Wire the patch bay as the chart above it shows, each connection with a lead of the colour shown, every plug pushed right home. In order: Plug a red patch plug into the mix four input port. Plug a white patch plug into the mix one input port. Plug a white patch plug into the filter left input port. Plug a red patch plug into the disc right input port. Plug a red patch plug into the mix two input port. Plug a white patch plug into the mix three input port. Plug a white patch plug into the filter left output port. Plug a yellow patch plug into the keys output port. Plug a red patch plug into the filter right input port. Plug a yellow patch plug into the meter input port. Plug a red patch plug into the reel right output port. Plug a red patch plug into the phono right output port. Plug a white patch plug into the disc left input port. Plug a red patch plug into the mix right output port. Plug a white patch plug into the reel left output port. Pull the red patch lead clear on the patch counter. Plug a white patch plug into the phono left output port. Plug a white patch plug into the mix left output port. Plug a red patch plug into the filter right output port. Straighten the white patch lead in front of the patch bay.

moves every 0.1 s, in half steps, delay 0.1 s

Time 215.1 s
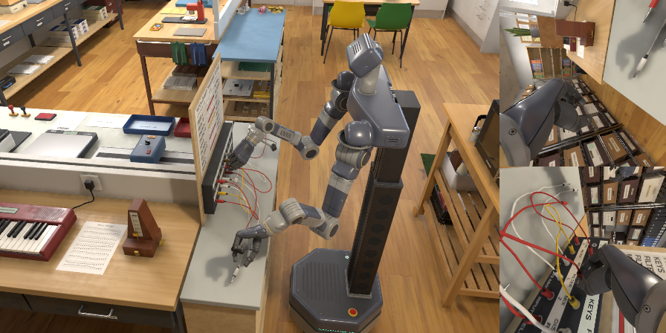C537 R478760593431571510486500401000t516536624i516559625m507544566r491540558l479540553e569767639 L491755460467571438588501453013t515473625i516433625m506456574r490460566l479461560e570769513

Rm500501498r499501499l500501499
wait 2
Rm500501499r500501499l500501499
Rt502526489i505474488
R499498504t503530486i506470485r500501499
Rt501516494i503484494
R497498504t500499500i499500500m500499500r500499501l500499501
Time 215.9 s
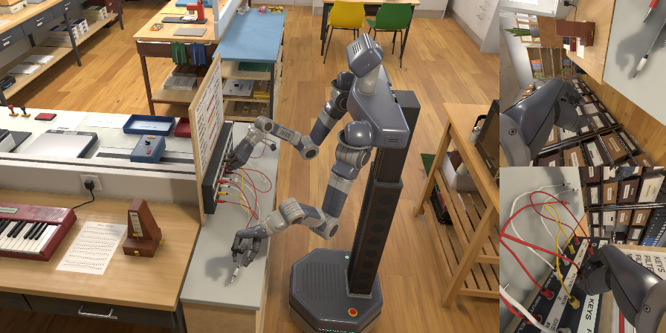C537 R477760593431571510486500401001t516536624i516559625m507545563r490542556l478542551e569767639 L490755460467571438588500453013t515473625i516433625m506456574r490460566l479461560e570769513

Rt500498500i499502500
R499498504t500497500i499503500
R502498504t500497500i500503500
hold
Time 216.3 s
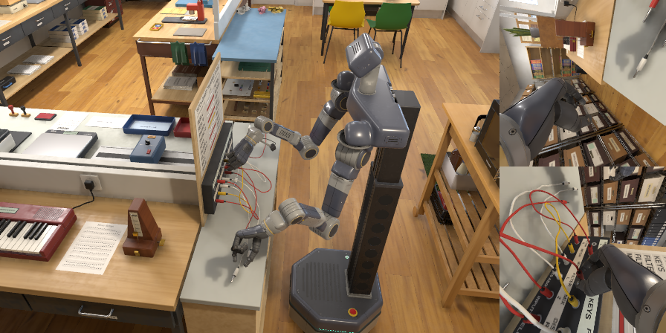C537 R477759593430571510486500401004t516534624i515561626m507545563r490541557l478541552e569767640 L490755460467571438588500453013t515473625i516433625m506456574r490460566l479461560e570769513

R506500501m500500502r500500501l501500501
R506500499t499499500m500497504r500500502l501499504
R506498499500500502500t499504501i500494500m499499511r500499509l501498508
R502498502
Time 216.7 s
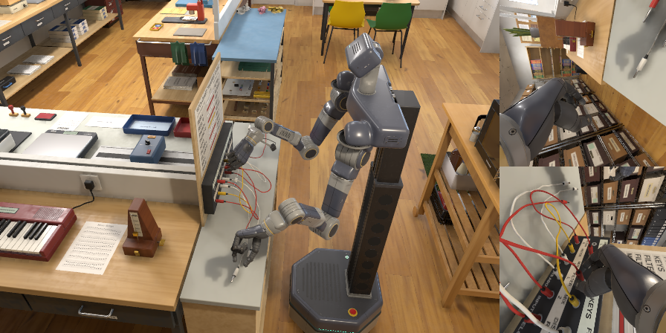C537 R477760593430571510486500401007t516531624i515563626m507543565r490541558l478541553e569767640 L490755460467571438588500453013t515473625i516433625m506456574r490460566l479461560e570769513

Rt500505500i501493500
Rt500503499i501496499
Rt501514495i503485494m500500499r500500499l500500499
Rt503525490i505474488m500500497r500500497l500500497
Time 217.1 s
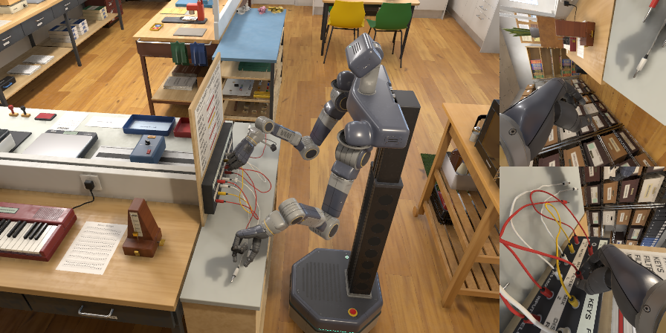C537 R477759593430570510486500401002t515534625i516559627m506543574r490540566l479539560e570768640 L490755460467571438588500453013t515473625i516433625m506456574r490460566l479461560e570769513

R500498502t504532485i506468483l501500497
R498498502m500500497r500500497l501501497
R497498504t504532485m500500497r500500497l501501497
R495498505m500500497r500500497
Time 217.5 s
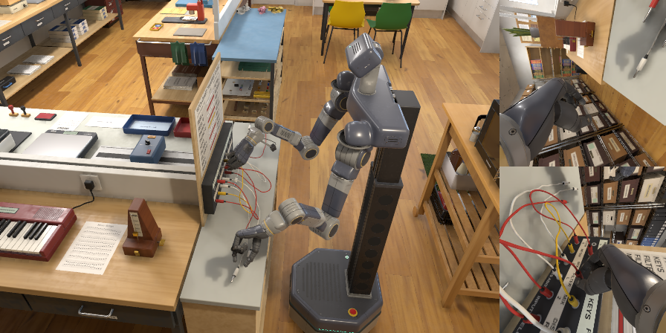C537 R477759593430571510486500401000t515536624i516558626m506544571r490540563l479539557e569767639 L490755460467571438588500453013t515473625i516433625m506456574r490460566l479461560e570769513

R491500505m500500497r500500497l500500498
R485500506
R483498508m500500497r500501497l500500498
R483498510
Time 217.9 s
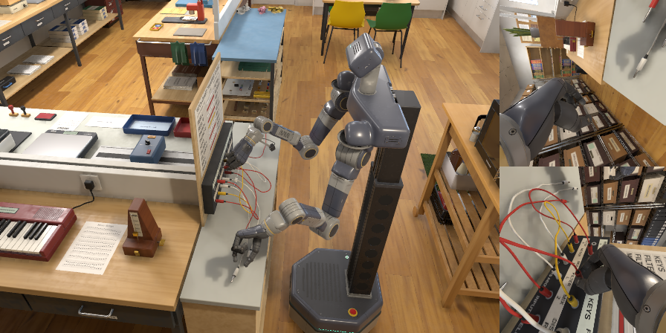C537 R476759593430571510486500401000t516536624i516558626m506544568r490540559l479540554e568767640 L491754460467571438588501453013t515473625i516433625m506456574r490460566l479461560e570769513

R479500511m500500497l500501498
R477500509
R479498511t502531485m500501498r499501499
R483500510
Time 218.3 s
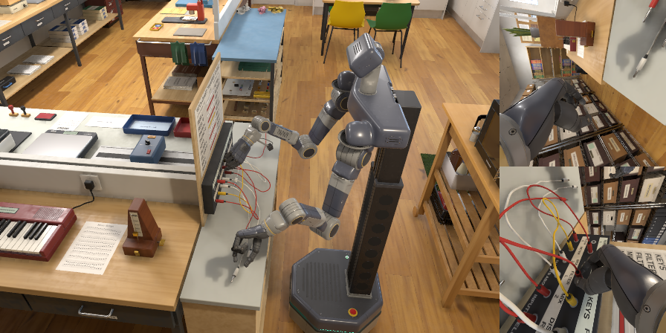C537 R474759594430571510487500401000t517536624i516558626m506544565r490541557l479541552e566766640 L491754460467571438588501453013t515473625i516433625m506456574r490460566l479461560e570769513

Rt501517494i503483493
Rt499500500i500499500m500499501r501499501
R489500507t499498500i499501500
R493500507t499497500i499502500
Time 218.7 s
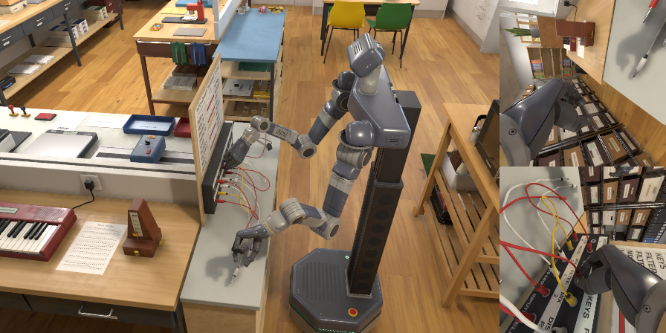C537 R473759594430571509487500401001t518535624i517559626m506545564r490541557l478541552e566765640 L491754460466571438588501453013t515473625i516433625m506456574r490460566l479461560e569769513

R502500504t500496500i500502499
Rt500493500i500506499m500500502r500500502l500499502
Rt499494500i499506499m500498504r499500504l501498503
Rm500500507r499499504l500499505
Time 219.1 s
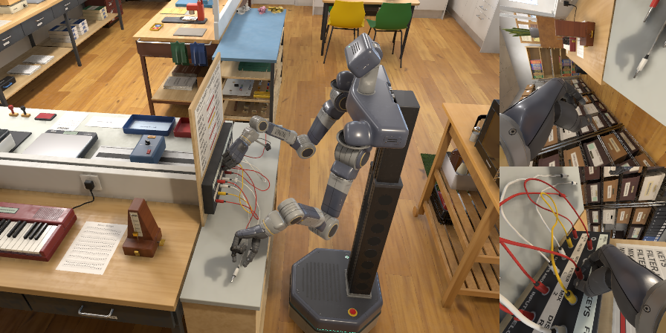C537 R471759595430571510486500401008t517531624i516564625m506544565r491541558l479540552e566765640 L490755460467571438588500453013t515473625i516433625m506456574r490460566l479461560e569769513

Rt498499500i499501500m500500505r500498503
R520500499t499500500i500499500m500501504r500500502l500500502
R552502496r500500502l500500502
R560500493m500500502r500500502
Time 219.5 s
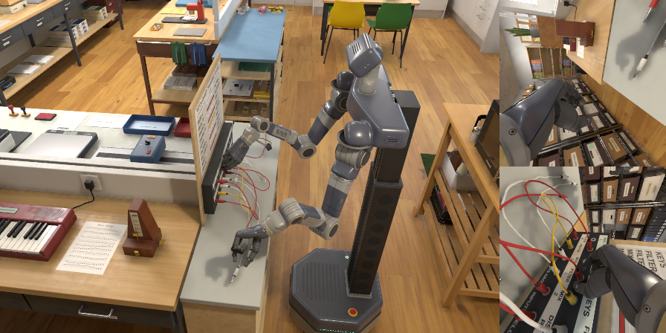C537 R473759594430570510486500401013t515527624i515568625m506543572r490539563l478539557e567766640 L490755460467571438588500453013t515473625i516433625m506456574r490460566l479461560e570769513

R538498497m500500502r500500502l500500502
R523490503
R525478507500504498500r500501501
R537466524500510498500r500501501
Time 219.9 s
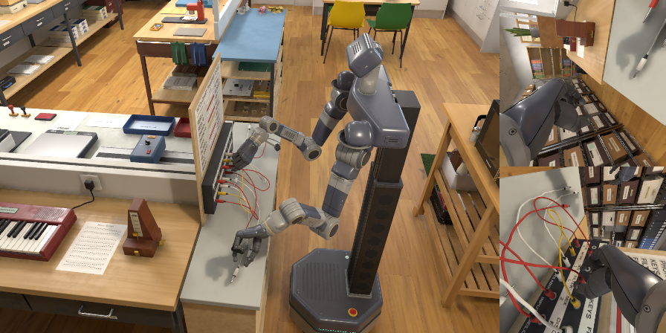C537 R482759593430570510486500401013t515527624i515567625m506543574r490539565l478539559e572769640 L491754460467571438588501453013t515473625i516433625m506456574r490460566l479461560e570769513

R548462548500516500500
R552466574500524500500
R545476589500530500500
R537486598500532500500
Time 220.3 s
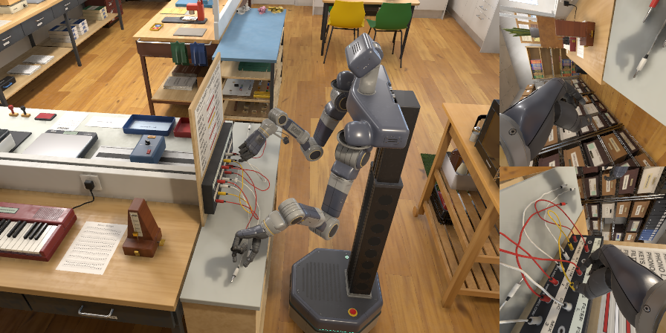C537 R492751603432571518474500403013t515527624i515567625m506543574r490540566l478539559e576770641 L490755460467571438588500453013t515473625i516433625m506456574r490460566l479461560e570769513

R531490599500532498500
R525494600500534498500
R523500602502534500500
R521502602502534500500
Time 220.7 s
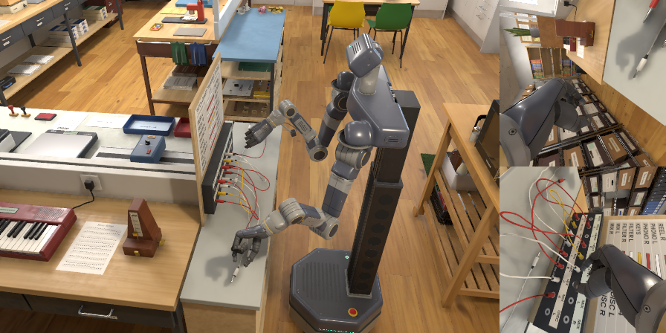C537 R499749625438571534452499412013t515527624i515567625m506543574r490540566l478539559e582773643 L490755460467571438588500453013t515473625i516433625m506456574r490460566l479461560e570769513

R517502603500532500500
R513504601500532500500
R511506601500534500500
R509510602500534498500
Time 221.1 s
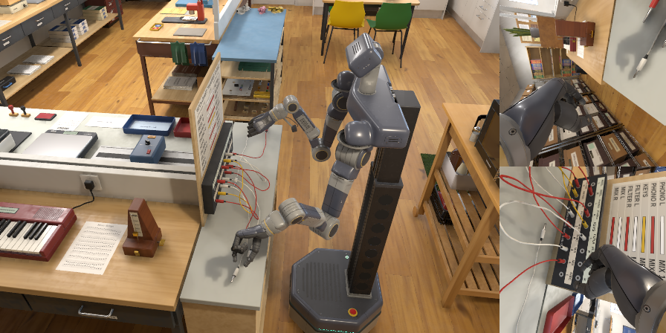C537 R502750648448571548432500427013t515527624i515567625m506543574r490540566l478539559e587774644 L490754460467571438588500453013t515473625i516433625m506456574r490460566l479461560e570769513

R505516602502532498500
R503520602502532500500
R501526603500530500500
R499530601500530500500
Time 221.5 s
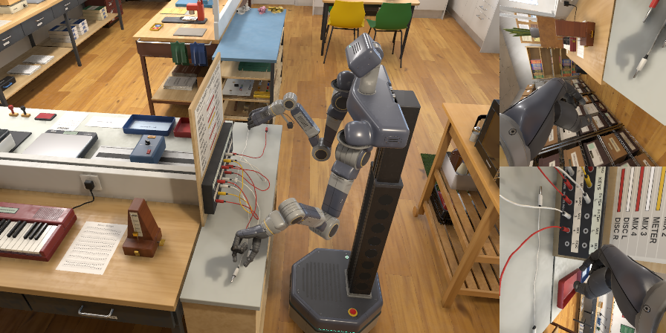C537 R504753670462571559416501446013t515527624i515567625m506543574r490540566l478539559e589774646 L490755460467571438588500453013t515473625i516433625m506456574r490460566l479461560e570769513

R496532599502530502500
R492532596502530502500
R490536594500530500500
R487540590500528502500
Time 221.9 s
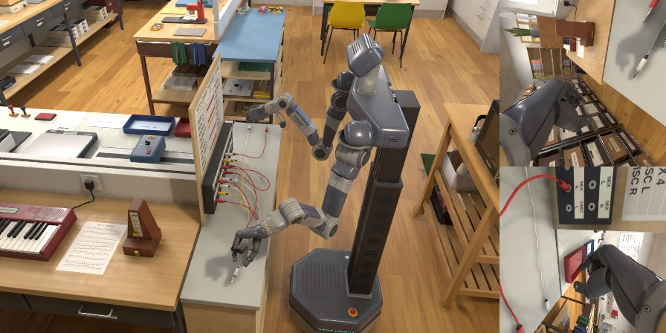C537 R503760693477571566406500467013t515527624i515567625m506543574r490540566l478539559e589774647 L490754460467571438588500453013t515473625i516433625m506456574r490460566l479461560e570769513

R487542590500528504500
R489546588500528504500
R493550586501528506500
R496558583501526508500
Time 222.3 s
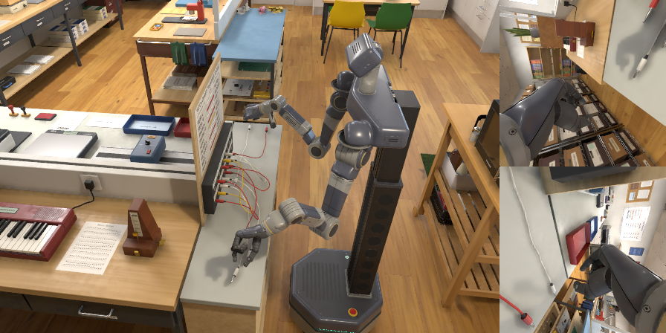C537 R501770713491571569401499488013t515527624i515567625m506543574r490540566l478539559e586773649 L490755460467571438588500453013t515473625i516433625m506456574r490460566l479461560e570769513

R496562581501524510500
R497560571501520510500
R499554555503516510500
R501544538503512510500
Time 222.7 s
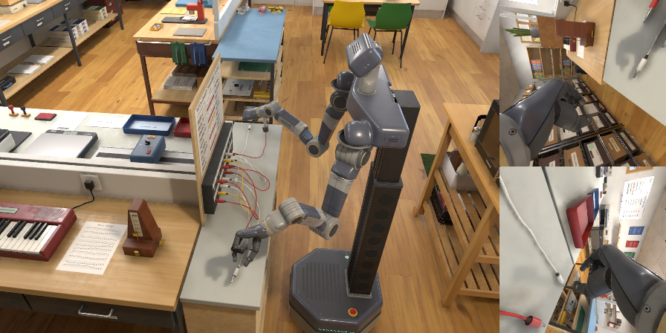C537 R500783730500571570400494506013t515527624i515567625m506543574r490540566l478539559e584773651 L490754460467571438588500453013t515473625i516433625m506456574r490460566l479461560e570769513

R501530524501508508500
R500516512500504504500
R500506504500502502500
hold
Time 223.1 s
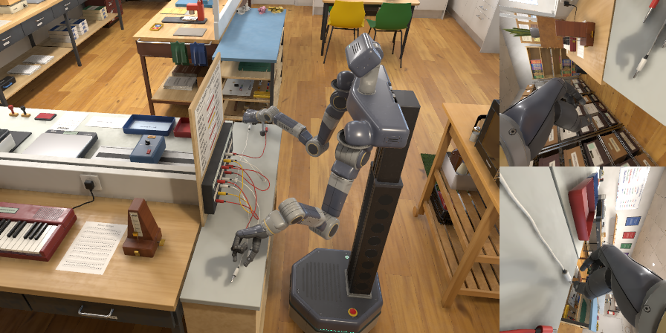C537 R500791737501571571402489513013t515527624i515567625m506543574r490540566l478539559e584772651 L490754460467571438588500453013t515473625i516433625m506456574r490460566l479461560e570769513

hold
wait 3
R500498500
hold
hold
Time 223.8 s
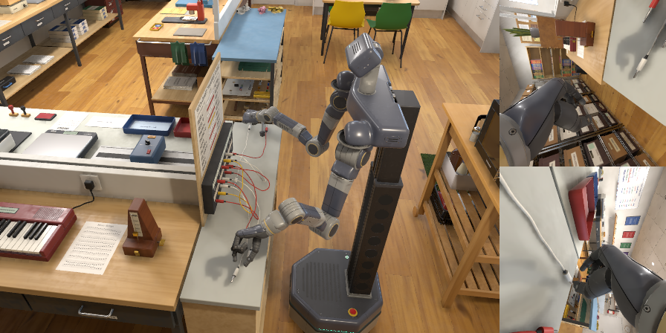C537 R500791737501570571402488514013t515527624i515567625m506543574r490540566l478539559e584772651 L490754460467571438588500453013t515473625i516433625m506456574r490460566l479461560e570769513

hold
R500510502t500502500
R501520506t500507499i501494499m500500499r500500499l501500499
R503526506500502502500t500502500i500499500m500501500r499500500l501500500
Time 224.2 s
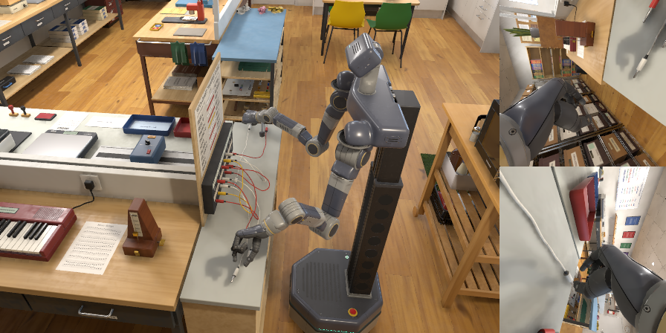C537 R500792737501570571402488514011t515528624i515567625m506543574r490540566l478539559e584772651 L490754460467571438588500453013t515473625i516433625m506456574r490460566l479461560e570769513

R502528504t500507498i500493498m500500499r500500499l500500499
R502526502t499498501i499501501m500500501r500500501l500500501
R502520502t500503500i500498500m499500500r501500500
R502514502t501507498i501494498m500500497r500500497l500500498
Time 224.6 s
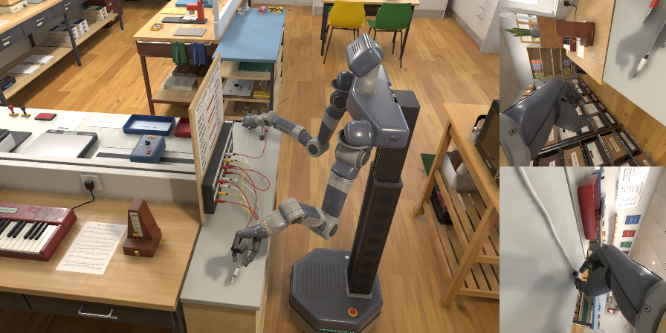C537 R500798738502570571402488514006t515532624i515563625m507543574r490540566l479539559e584773651 L490754460467571438588500453013t515473625i516433625m506456574r490460566l479461560e570769513

R502508502t500497500i500501500m500500501r500500501l500500501
Rr499500501l500500501
Rt502492502i499504502m500500502
Rt502499502i500499501
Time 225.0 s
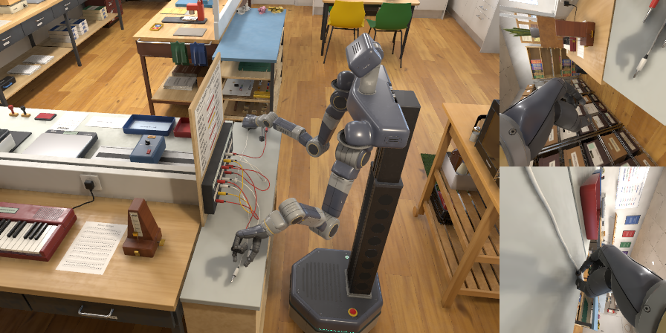C537 R499799738501570571402487514005t513533623i515564625m506543574r490540566l478539560e584773651 L490755460467571438588500453013t515473625i516433625m506456574r490460566l479461560e570769513

Rt502501501i500496500
Rt502503501i501493500
Rt502505500i500494500
Ri500499500
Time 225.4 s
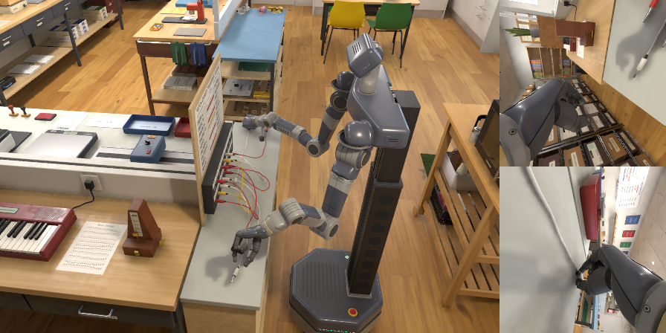C537 R500799738501570571402487514002t513534624i516561626m506543574r490540566l478539560e584773651 L490755460467571438588501453013t515473625i516433625m506456574r490460566l479461560e570769513

Rt503506498i501493497m500500499l501500499
Rt504512495i503486494m500500497r500500497l501500497
Rt504518493i503480492
R502504502i503482493m500500497r500500497l501500497
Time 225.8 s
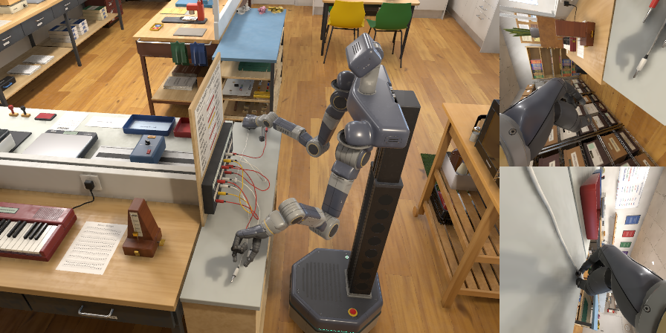C537 R500799738501570571402487514000t513536624i516559625m506543572r490540564l479539558e584773651 L490755460467571438588500453013t515473625i516433625m506456574r490460566l479461560e570769513

Rm500500497r500500497l501500497
Rm500500497
Rm500500497r500500497l500500498
Rm500500497r500501497l500500498
hold
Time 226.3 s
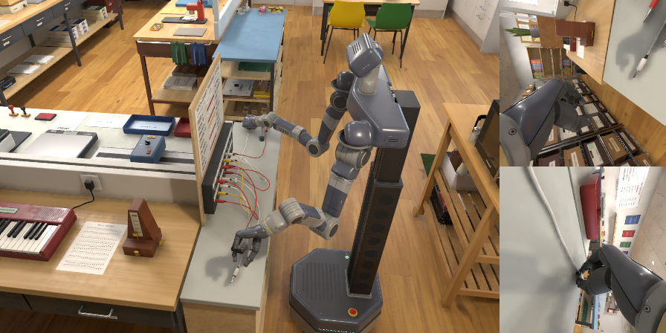C537 R500799738501570571402487514000t513536624i516558625m507544568r490540560l479539554e584773651 L490755460467571438588500453013t515473625i516433625m506456574r490460566l479461560e570769513

Rm500500497r500501498l500501498
R502502500 L502498504
R502490498500498496500t505518494m500500497r500501498 L502498514
R501472494499494492500 L502498530
R499442490501488490500t503515495i502486495m500501498r500501499l500501499 L501500554
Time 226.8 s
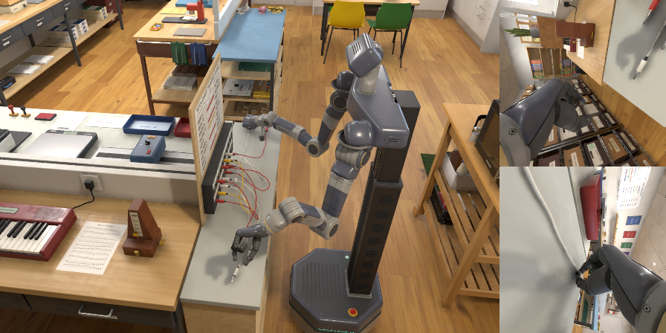C537 R500798737502570571401490513000t514536624i516558625m507544564r490541557l478540552e584773651 L490754462467571438588500453013t515473625i516433625m506456574r490460566l479461560e570769514

R498420486503482490500t502509497i501491497r500501499 L499500573
R500404484507478491500i501492498r499502499l500501499 L497504587
R500396482507476493500t502511497i502490497 L496510595
R498396480510476497500t502513496i502488496 L496516599
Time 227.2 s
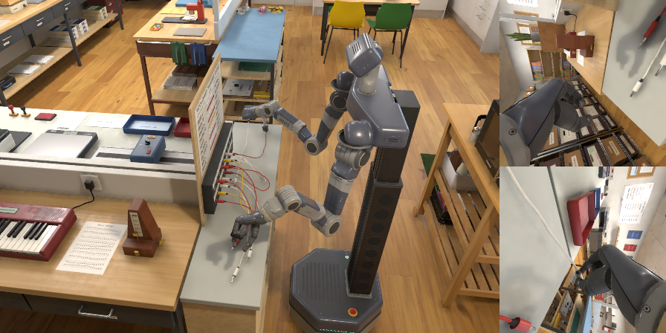C537 R499780734497568574400496499001t514536624i516559625m507545563r490543556l478542551e582772653 L489755479467571438588500453013t515473625i516433625m506456574r490460566l479461560e573772520

R496396480510476499500t502514495i503486495 L498524599
R496398480510474501500t502516494i503484494 L498534595
R498396484510474503500t502517494i503482493 L499544591
R500396482510474503500e467478526 L500556583502502502500
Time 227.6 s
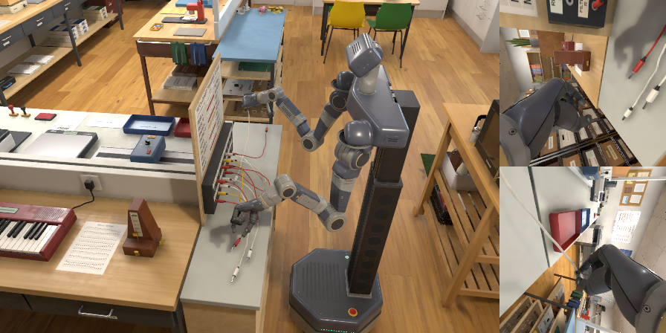C537 R497757730482562577402498479000t514536624i517559626m507545563r489543556l478542551e579769658 L488762501467571438588500453013t515473625i516433625m506456574r490460566l479461560e581775529

R499396480513472504500 L499568573502502504500
R501396478513472504500t502514495i501485494 L498578563503500508500
R501394478511472507500t502516494i501483493 L497580553505500511500
R503396477511470507500t502514495i501485494 L499572540505502511500
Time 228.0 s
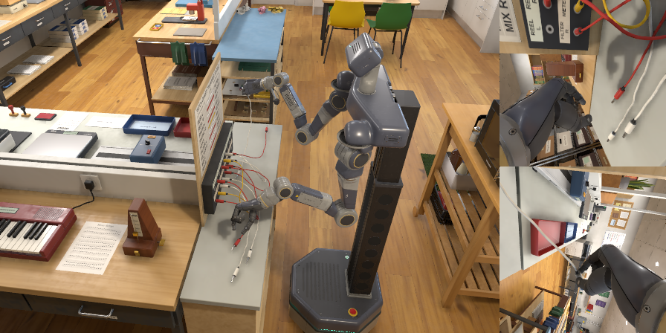C537 R496734726464554577409498459000t514536624i517559625m507545563r489543556l478542551e572764665 L488777516464571439588505453013t515473625i516433625m506456574r490460566l479461560e594776536

R505398479511470507500t503516494i502483493 L502558530505502509500
R507396479511470509500t503517493 L502540520505500507500
R509396479511470509500t503517494 L501526510
R510396481511470509500 L502512502
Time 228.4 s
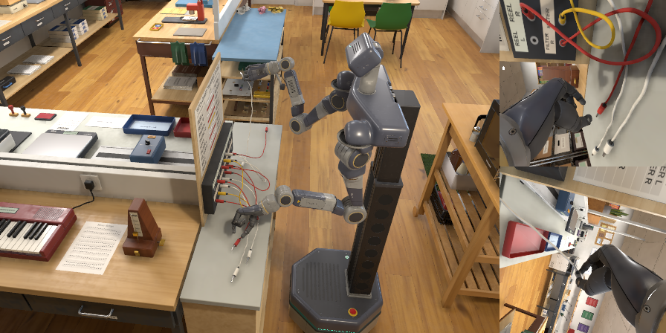C537 R496711721444544570421497439000t514536624i516558625m507545562r489543556l478542551e565755675 L487789522459571442587512453013t515473625i516433625m506456574r490460566l479461560e604775539

R510396481511468509500
R509396479511468511500 L502500498
R509400475509470511500
R509410473509472509500t502515495i502486495e475434525
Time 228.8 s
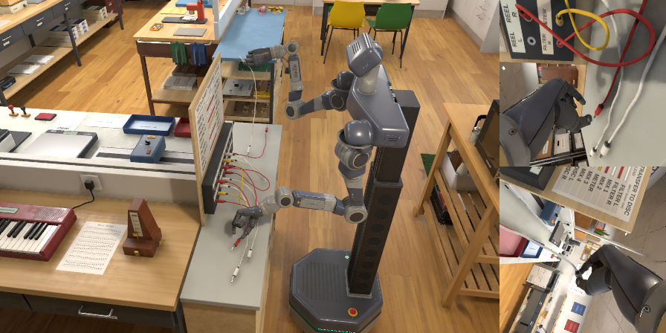C537 R497688716426534558438498422000t514536624i516558625m507545562r489543556l478542551e559741685 L487790523459571442587512453013t515473625i516433625m506456574r490460566l479461560e605775540

R509422477509476509500t501509497i501491497
R508440483507482507500t501508498i501493498
R508460487502486504500
R508494485500492502500
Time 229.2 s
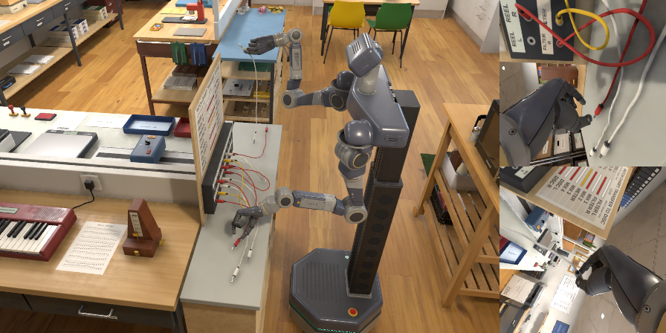C537 R498673711416527547451500413001t514535624i516559625m507545562r489543556l478542551e555728690 L487790523459571442587512453013t515473625i516433625m506456574r490460566l479461560e605775540

R509528479500494498500
R507556463497494494500e521552491
R508572449497492492500e528566484
R509582444497492490500t501509497i501491497e534572480
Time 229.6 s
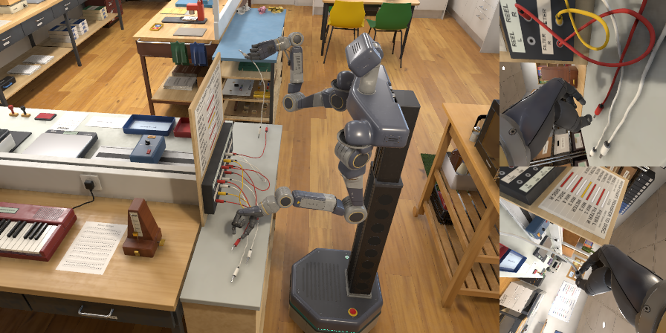C537 R499681705414530542456500410001t514535624i516559625m507545562r489543556l478542551e557732690 L487790523459571442587512453013t515473625i516433625m506456574r490460566l479461560e605775540

R509586442495492489500t502511496i502490496e537570477
R507586443494492487500t502513496i502488496
R505582441494490487500t502514495i503486495
R503584441494490485500t502512496i502488496
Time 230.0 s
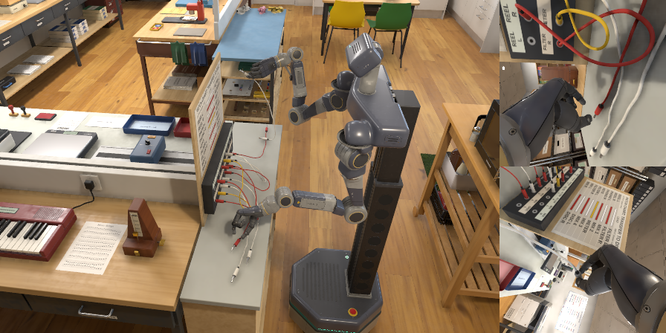C537 R500700693415538536462501408001t514536624i516559625m507545562r489543556l478542551e564747684 L487790523459571442587512453013t515473625i516433625m506456574r490460566l479461560e605775540

R503586443494490485500t501510497i501490497
R503586443494492485500t501507498i500493498
R499586444494492485500
R497586444494490485500i501492497
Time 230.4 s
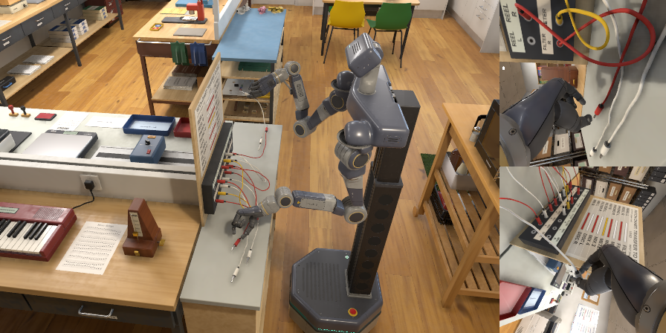C537 R500720680418549528468500405001t514536624i516559626m507545562r489543556l478542551e570759674 L487790523459571442587512453013t515473625i516433625m506456574r490460566l479461560e605775540

R495584444496490484500
R495586446496490484500
R495588446496488484500
R496592448496488484500
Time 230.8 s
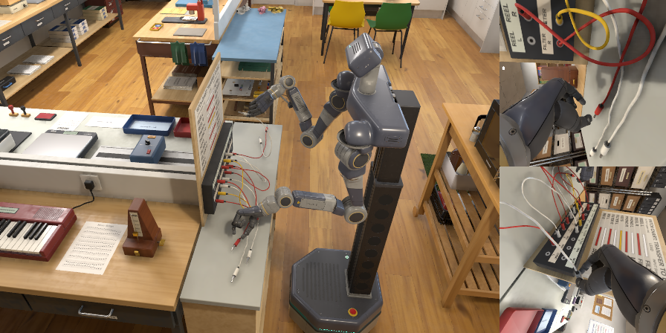C537 R499740668422559520475500403001t514536624i516559625m507545562r489543556l478542551e578768663 L487790522459571442587512453013t515473625i516433625m506456574r490460566l479461560e605775540

R494592450496490484500
R492590451496490486500t501508497i502491497
R488588455499490488500
R488582467499492492500t501510497i502490497
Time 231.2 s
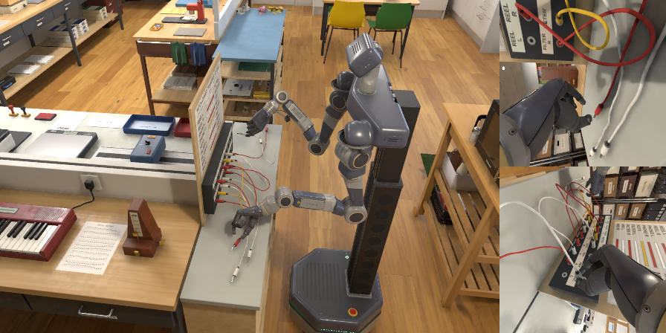C537 R497760657428568512483500401001t514536624i516559625m507545562r489543556l478542551e586773655 L487790522459571442587512453013t515473625i516433625m506456574r490460566l479461560e605775540

R490572483500496496500t501512496i501488496 L502498500
R489554493t502514495i502486495
R490536499t502512496i502488496 L502498500500500502500
R492518501t501507498i501493498
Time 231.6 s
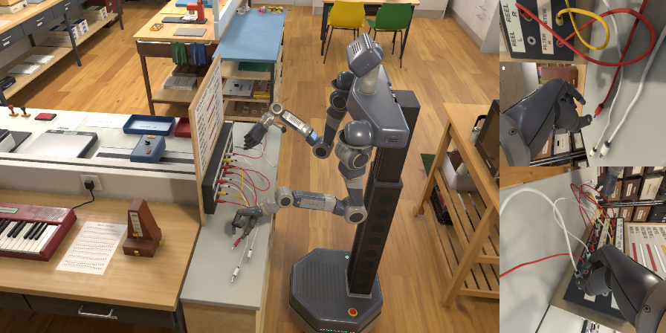C537 R494775653430570510486500401000t513536623i516558625m507545562r489543556l478542551e591774651 L487790522459571442587512453013t515473625i516433625m506456574r490460566l479461560e605775540

R496504500
R498498500
hold
hold
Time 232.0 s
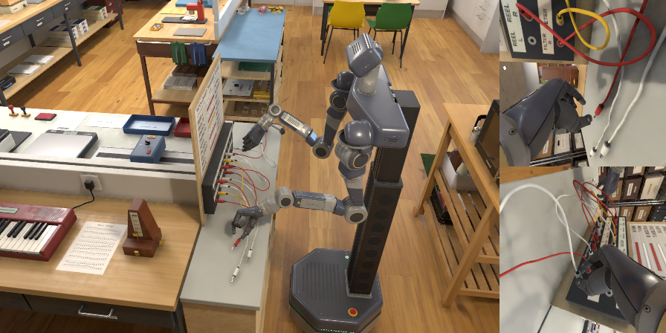C537 R493776653430570510486501401001t513536624i516559625m507545562r489543556l478542551e591774651 L487790522459570442587513453013t515473625i516433625m506456574r490460566l479461560e605775540

hold
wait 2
L502500498
hold
hold
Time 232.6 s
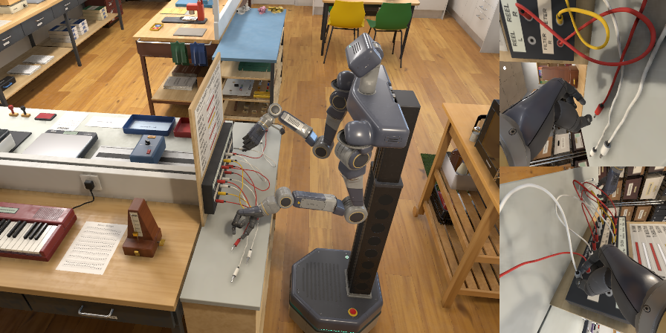C537 R493776653430570510486500401001t513536624i516559625m507545562r489543556l478542551e591774651 L487790522459570442587513453013t515473625i516433625m506456574r490460566l479461560e605775540

hold
R500496500500500498500
R498494498498498496500
R496494499
hold
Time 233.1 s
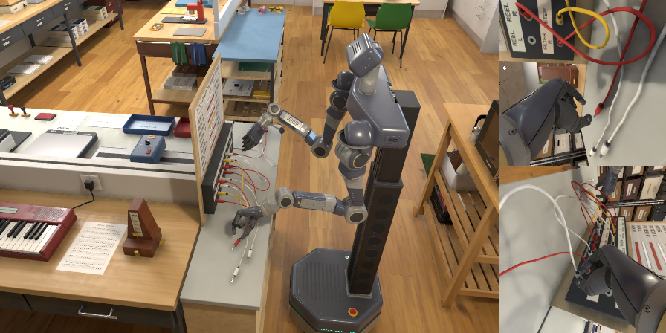C537 R492776653431572509487500401001t513536624i516559625m507545562r489543556l478542551e590774651 L487790522459570442587513453013t515473625i516433625m506456574r490460566l479461560e605775540

R498498500
R496498499
R496498499
R496500500
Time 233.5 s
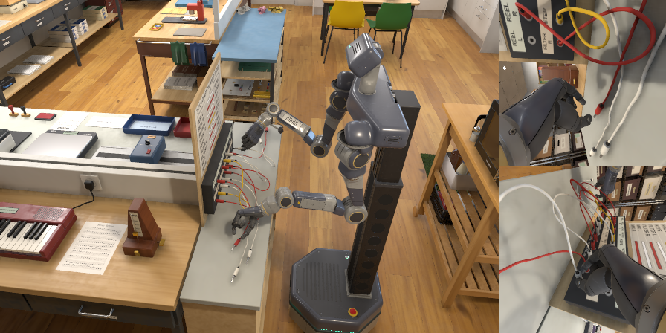C537 R491776653431572509487500401001t513536624i516559625m507545562r489543556l478542551e589774652 L487790522458570442587513453013t515473625i516433625m506456574r490460566l479461560e605775540

R496500500
R496498500
R496498499
R494498499
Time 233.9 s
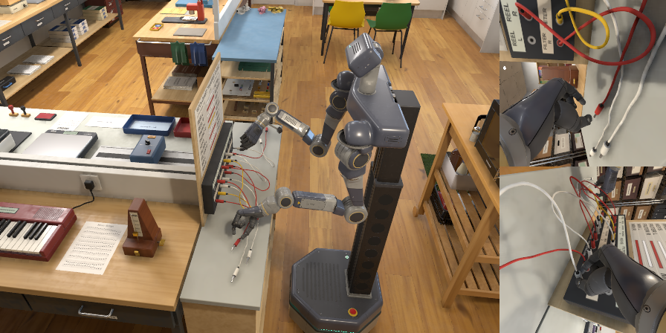C537 R489776653431572509487500401001t513536624i516559625m507545562r489543556l478542551e588773653 L487790522459570442587513453013t515473625i516433625m506456574r490460566l479461560e605775540

R492500499
R492500501
R492498501
R490498501
